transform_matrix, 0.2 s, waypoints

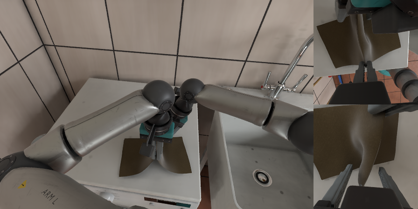R 401 257 52, -1 40 -92, -1 92 40, 60. L 292 248 95, -1 0 -100, -3 -100 0, 5. Camera 30 215 553, 72 10 -69, 14 -99 1
right matrix: -1.000 -0.010 -0.008 0.401 -0.012 0.917 0.398 0.257 0.003 0.398 -0.917 0.052; gripper: 0.060
left matrix: 0.999 -0.033 -0.008 0.292 -0.033 -0.999 0.004 0.248 -0.008 -0.003 -1.000 0.095; gripper: 0.005

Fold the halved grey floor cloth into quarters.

right gripper: 0.049
left matrix: 0.999 -0.038 -0.006 0.292 -0.038 -0.999 0.001 0.248 -0.006 -0.001 -1.000 0.095; gripper: 0.006
